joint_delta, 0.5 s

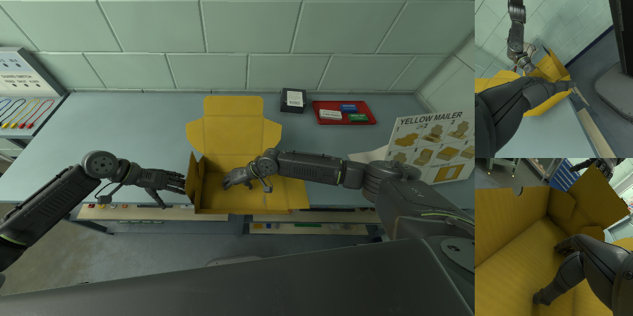R joints 45 39 -83 97 74 -39 -35, 407 -44 813, 1 3 -100, 11 99 3, 81, tips 13 -10 102, 18 89 104, 3 90 105, -11 90 102, -24 87 86. L joints 17 58 -34 114 90 -70 -62, 373 199 912, 0 -3 -100, 6 100 -3, 46, tips 63 -50 87, 19 -105 96, 3 -111 99, -13 -113 91, -31 -100 75. Torso joints 801. Base. Head -7 56. Camera 121 -8 1459, 55 -7 -83, -12 -99 0

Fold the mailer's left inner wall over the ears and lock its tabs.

R495496496489502501496491t503504501m500494502r500500500l500501499 L502499499499500498501535t449561516i498515508m500525507r502523512l508512511 B500500500
